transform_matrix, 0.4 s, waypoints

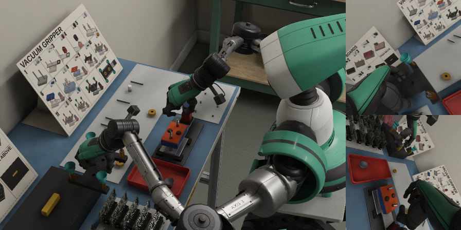R 432 -8 136, 13 -20 -97, 81 59 -1, 9, tips 17 30 107, 17 65 108, 6 43 74, -10 40 66, -21 39 60. L 571 275 124, -2 -1 -100, -100 -1 2, 50, tips 15 -13 124, 24 -78 125, 6 -78 126, -10 -42 56, -22 -41 51. Base. Camera 28 1088 1169, 27 -70 -66, -93 -37 0
right matrix: -0.573 0.809 0.131 0.432 0.784 0.588 -0.200 -0.008 -0.239 -0.012 -0.971 0.136; gripper: 0.009; thumb: 0.017 0.030 0.107; index: 0.017 0.065 0.108; middle: 0.006 0.043 0.074; ring: -0.010 0.040 0.066; little: -0.021 0.039 0.060
left matrix: 0.009 -1.000 -0.016 0.571 -1.000 -0.009 -0.006 0.275 0.006 0.016 -1.000 0.124; gripper: 0.050; thumb: 0.015 -0.013 0.124; index: 0.024 -0.078 0.125; middle: 0.006 -0.078 0.126; ring: -0.010 -0.042 0.056; little: -0.022 -0.041 0.051
base: 0.000 0.000 0.000

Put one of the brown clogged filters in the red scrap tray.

right matrix: -0.545 0.829 0.125 0.426 0.802 0.559 -0.210 0.009 -0.244 -0.014 -0.970 0.117; thumb: 0.017 0.030 0.106; middle: 0.006 0.044 0.073; little: -0.021 0.039 0.059
left matrix: 0.010 -1.000 -0.012 0.586 -1.000 -0.010 -0.004 0.304 0.004 0.012 -1.000 0.122; gripper: 0.036; thumb: 0.017 -0.044 0.118; index: 0.023 -0.064 0.123; middle: 0.006 -0.062 0.121; ring: -0.011 -0.042 0.056; little: -0.021 -0.041 0.051
